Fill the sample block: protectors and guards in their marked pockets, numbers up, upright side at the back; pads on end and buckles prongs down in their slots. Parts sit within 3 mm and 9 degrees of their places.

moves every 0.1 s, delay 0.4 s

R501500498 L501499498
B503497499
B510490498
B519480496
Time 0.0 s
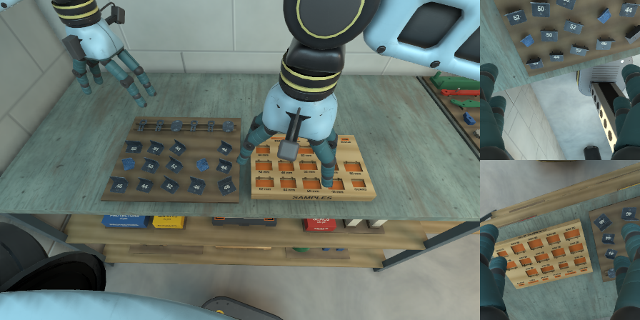C553 R517570304500600500405500530112t519434631i519566631m481566631r481434631e587527275 L436572351500600500595500469112t519566631i519434631m481434631r481566631e390535292 E518553

B528470495
B536463493
R504500501 B540458492
B541457491
B541458492
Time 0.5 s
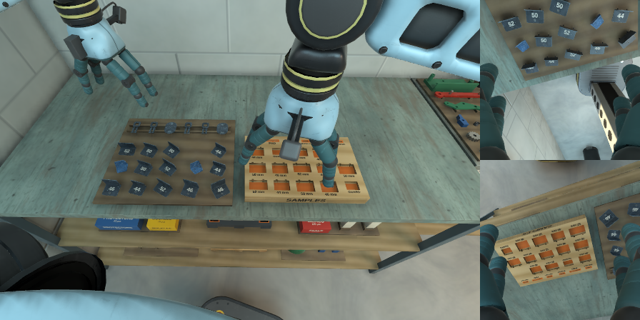C553 R519570304501600500405501531112t519434631i519566631m481566631r481434631e590527276 L437572352501600500595499469112t519566631i519434631m481434631r481566631e393534294 E518553

L497499497 B538461493
B532466494
B524474495
B515484496
B506494498
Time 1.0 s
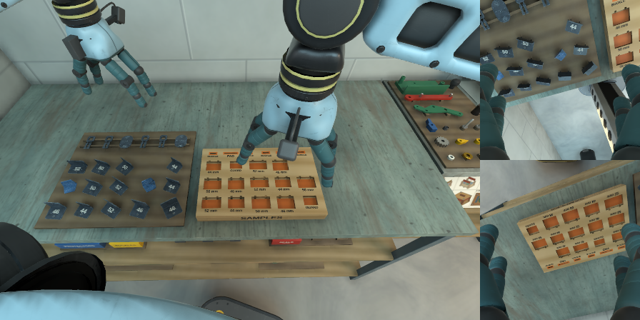C553 R517570304500600500405500531112t519434631i519566631m481566631r481434631e587527275 L436572351500600500595500469112t519566631i519434631m481434631r481566631e389535292 E518553

hold
hold
hold
hold
hold
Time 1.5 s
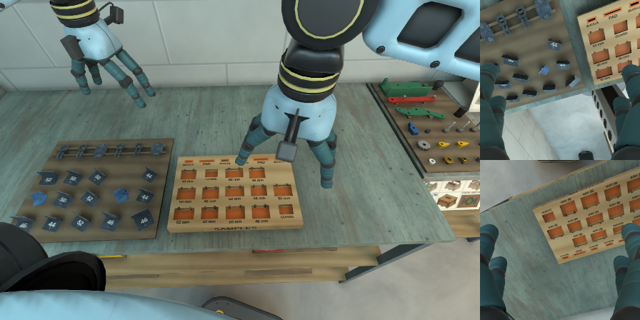C553 R517570303500600500405500530112t519434631i519566631m481566631r481434631e586527275 L436572351500600500595500469112t519566631i519434631m481434631r481566631e389535292 E518553

hold
hold
hold
hold
hold
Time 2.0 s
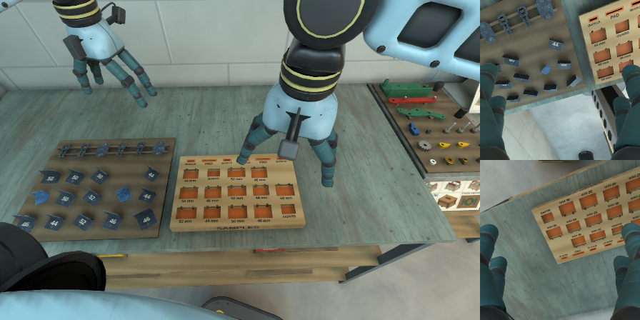C553 R517570304500600500405500531112t519434631i519566631m481566631r481434631e587527275 L436572351500600500595500469112t519566631i519434631m481434631r481566631e390534292 E518553

hold
E508501
E530505
E555509
E569511
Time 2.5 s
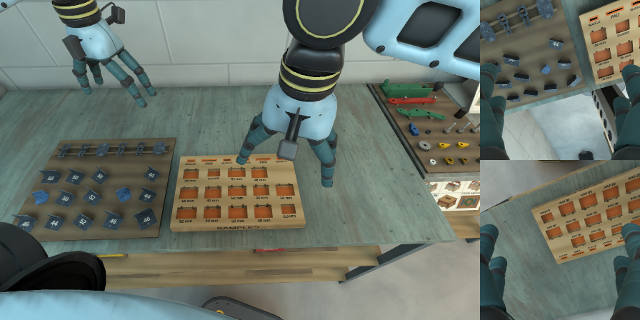C553 R517570304500600500405500531112t519434631i519566631m481566631r481434631e587527275 L436572351500600500595500469112t519566631i519434631m481434631r481566631e390534293 E518553

E560509
hold
hold
hold
hold
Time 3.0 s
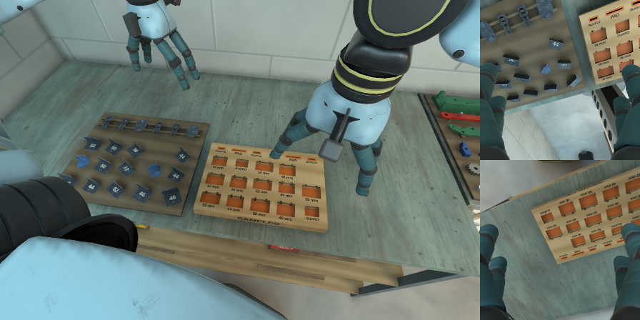C555 R535569298500600500416501553112t519434631i519566631m481566631r481434631e595526253 L468572364500600500584500446112t519566631i519434631m481434631r481566631e409534319 E533555

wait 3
R503500496 Lt500489500i500511500m500511500r500489500
R507500493 Lt500488500i500512500m500512500r500488500
R514499488 Lt500489500i500511500m500511500r500489500
R521499482 Lt500489499i500511499m500511499r500489499
R530499475 Lt500489500i500511500m500511500r500489500
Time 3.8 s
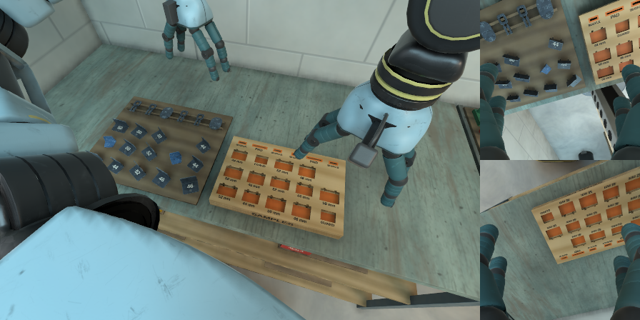C556 R538569295500600500419501558112t519434631i519566631m481566631r481434631e597526247 L476572366500600500581500442112t519564631i519436631m481436631r481564631e414534324 E536556

R537500469 Lt500489500i500511500m500511500r500489500
R544500463 Lt500488500i500512500m500512500r500488500
R549500460e531509448 Lt500488500i500512500m500512500r500488500
R552499457e528509442 Lt500488500i500511500m500511500r500489500
R553499456 Lt500488500i500512500m500512500r500488500
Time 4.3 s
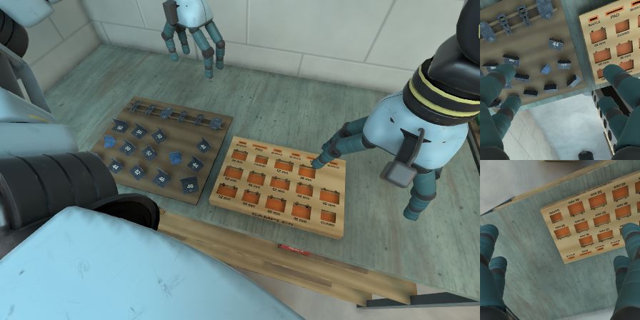C556 R549569287500600500419500558112t519434631i519566631m481566631r481434631e604528239 L476571366500600500581500442072t519543631i519455631m481455631r481545631e414534324 E536556

R553499456 Lt500488500i500512500m500512500r500488500
R553500456 Lt500489500i500512500m500512500r500488500
R554500456 Lt500495500i500511500m500511500r500489500
R554500456 Lt500496500i500506500m500506500r500494500
R554499456 Lt500496499i500504499m500504499r500496499
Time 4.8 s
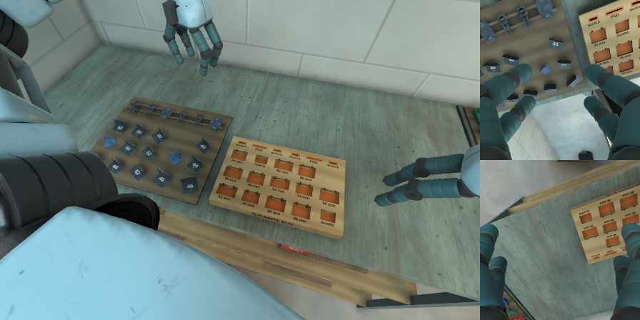C556 R570569271500600501419499558112t519434631i519566631m481566631r481434631e615533216 L476571366500600500581500442037t519525631i519472631m481472631r481528631e414534324 E536556

R553500456 Lt500490497i500513496m500513496r500487496
R553500456 Lt500499500i500501500m500501500r500499500
R553499457 Lt500502501
R551499458
R547499461
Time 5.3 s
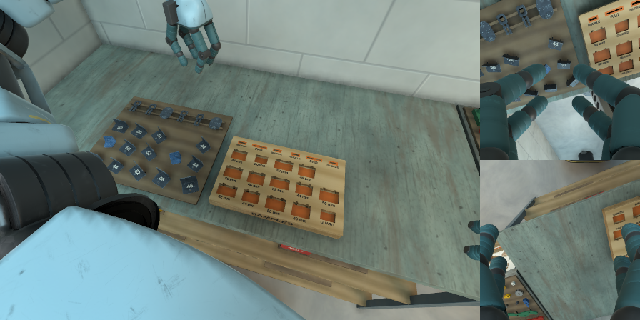C556 R591569255500600500419499558112t519434631i519566631m481566631r481434631e617540190 L476571366500600500581500442015t519515630i519484630m481484630r481516630e414534324 E536556

R541500466 Lt500501500i500499500m500499500r500501500
R533500472
R524500479
R516499486
R509499492
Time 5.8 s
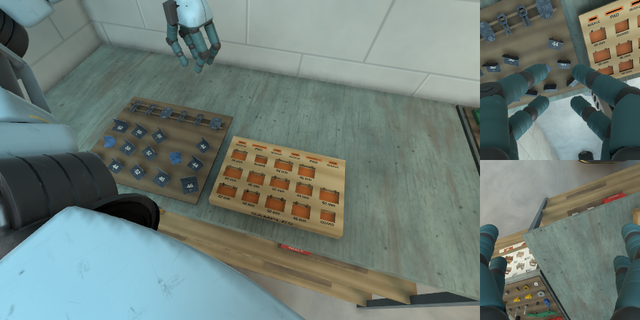C556 R610569240500600500419500558112t519434631i519566631m481566631r481434631e611545171 L476571366500600500581500442022t519519631i519481631m481481631r481519631e414534325 E536556

hold
hold
hold
hold
hold
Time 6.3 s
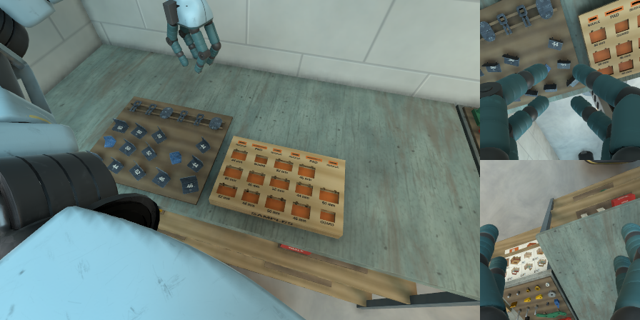C556 R616569236500600499419500558112t519434631i519566631m481566631r481434631e609546166 L476571366500600500581500442022t519519631i519481631m481481631r481519631e414534324 E536556

hold
R499499498 L499499498
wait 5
L501501500500502499500
L504504500501506497500
L509508501502511494500
L514512503503516491500
L519515504505521488500
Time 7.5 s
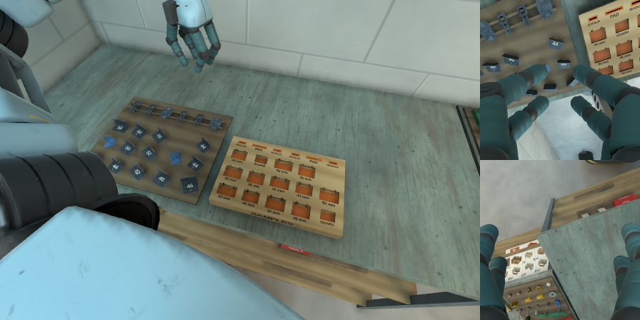C556 R616569235500600499419500558112t519434631i519566631m481566631r481434631e609546166 L476571366500600500581500441022t519519631i519481631m481481631r481519631e414534324 E536556

L523518505507526486500
L527519505510531483500
L530519506514535481500e492518497
L532518506518538479500e489521495
L533515507524541478500e487521492
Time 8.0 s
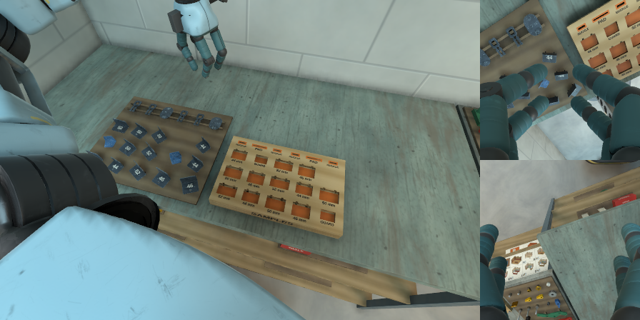C556 R616569235500600499419500558112t519434631i519566631m481566631r481434631e609546166 L482576368513599503565494424022t519519631i519481631m481481631r481519631e413536324 E536556

L532511507529542478500e485520491
L531506508536543478500e484518487
L528499509544542479500
L526489515556541482500
L526473521570538485500
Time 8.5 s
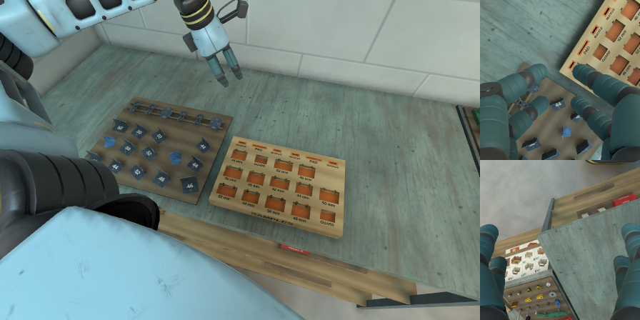C556 R616569235500600499419500558112t519434631i519566631m481566631r481434631e609546166 L497584371546588514512510401022t519519631i519481631m481481631r481519631e409544322 E536556

L526456520582535487500
L524440512588531489500e488505486
Re500499500 L519431503583523489500e490498488
L513432493571518488500e493496491
L511439479560519488500
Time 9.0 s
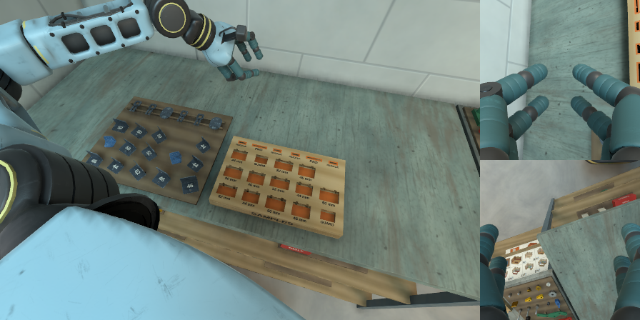C556 R616569235500600499419500558112t519434631i519566631m481566631r481434631e609546166 L509575379577549541475582449022t519519631i519480631m481480631r481520631e403549316 E536556

L511450463552524490500
L510468448545530495500
L508490436540535503500
L504513429535538512500e497498496
L496535431531538520500e497499496
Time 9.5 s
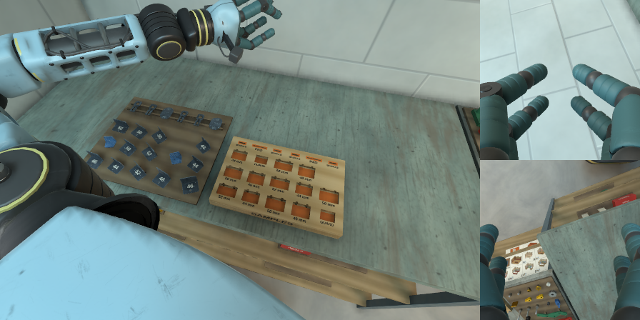C556 R616569235500600499419501558112t519434631i519566631m481566631r481434631e609546166 L515550374592497538487591540023t519519631i519480631m481480631r481520631e400549313 E536556

L485554439528536528500e496500495
L473568450525533535500e496499495
L461578463522529541500e497498495
L450581477519523546500e497497495
L441580490517517548500e497499496
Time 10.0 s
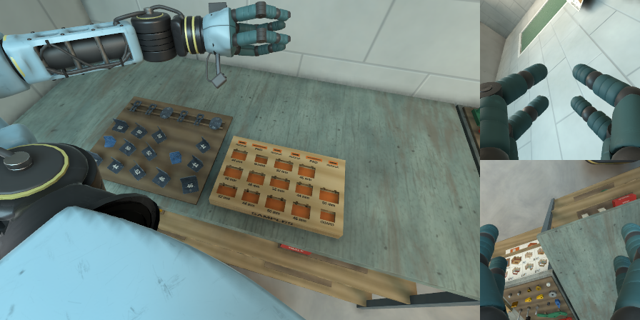C556 R616568235500600499419500558112t519434631i519566631m481566631r481434631e609546167 L516555349600505494502565576023t519519631i519480631m481480631r481520631e398547310 E536556

L434573502516512549500
L429564512515507548500
L426553519515503547500
L427542523514499544500
L430531524513497540500
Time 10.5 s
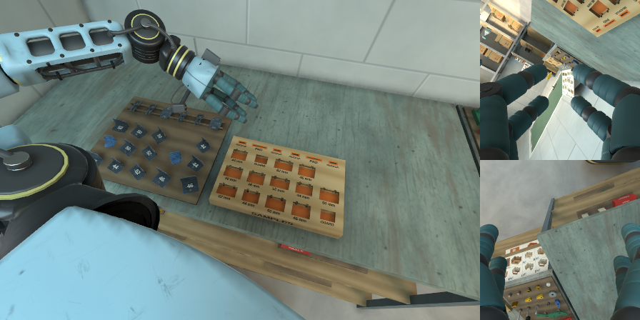C556 R616569235500600499419500558112t519434631i519566631m481566631r481434631e609546166 L494590340569567474495540592023t519519631i519480631m481480631r481520631e396546307 E536556

L436521523512495535500e498498497
L444513522512494530500e499501498
L453508519510494525500
L463504515509495520500
L472502511506496515500
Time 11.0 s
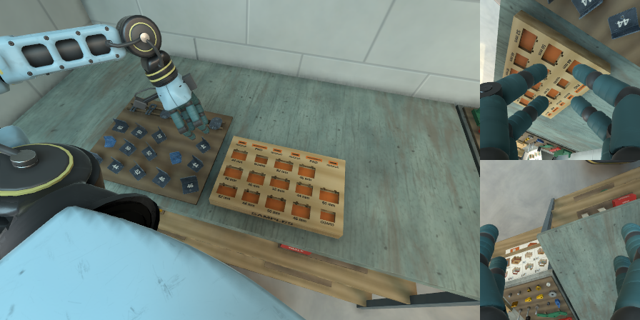C556 R616569235500600499419500558112t519434631i519566631m481566631r481434631e609546166 L466606349524597489478516596023t519519631i519480631m481480631r481520631e395544305 E536556

L482500507504497510500
hold
hold
L499499499501500501500
hold
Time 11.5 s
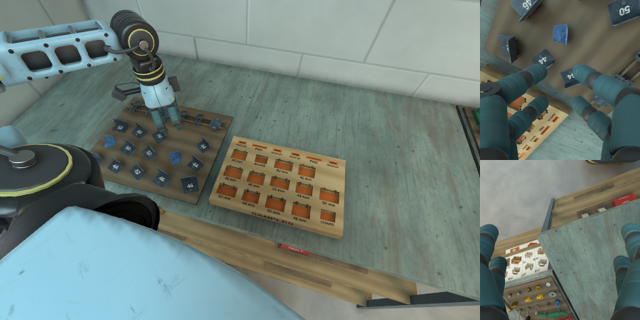C556 R616569235500600499419501558112t519434631i519566631m481566631r481434631e609546166 L453608354501600499471501596023t519519631i519480631m481480631r481520631e395544305 E536556

hold
hold
L499504500
L499509500
L499519499
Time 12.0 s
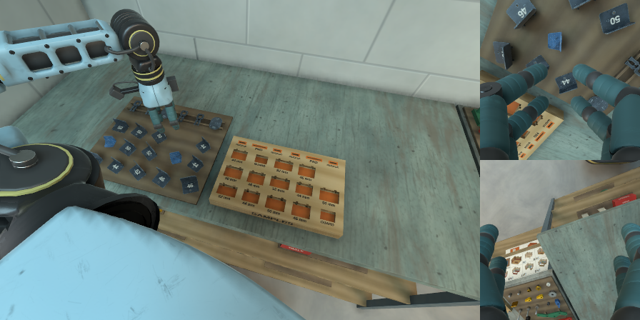C556 R616569235500600499419501558112t519434631i519566631m481566631r481434631e609546166 L452608354500600500470500596023t519519631i519480631m481480631r481520631e395544305 E536556

L499529499
L500540499
L500548499
L499548499
L499543499
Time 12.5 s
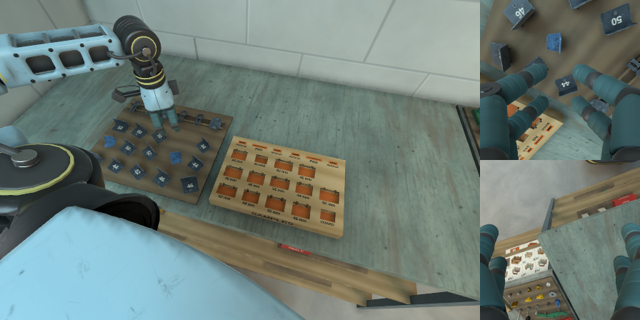C556 R616569235500600499419500558112t519434631i519566631m481566631r481434631e609546167 L452614355500600500470500595023t519519631i519480631m481480631r481520631e395544306 E536556

L499533499
L499522499
L499512499
L500505499
hold
